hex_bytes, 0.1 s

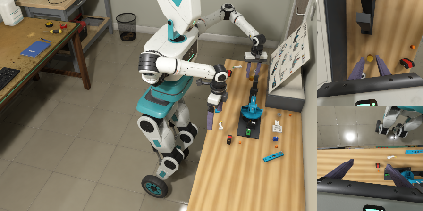R 224 1047 1071, 0 100 0, 45 0 89, 128. L 551 1229 1634, 0 100 0, -100 0 4, 44. Base. Camera 2110, -3 67 74, 100 4 0

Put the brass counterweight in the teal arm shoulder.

8008008008008008000007FA80081B800800800A84800800800
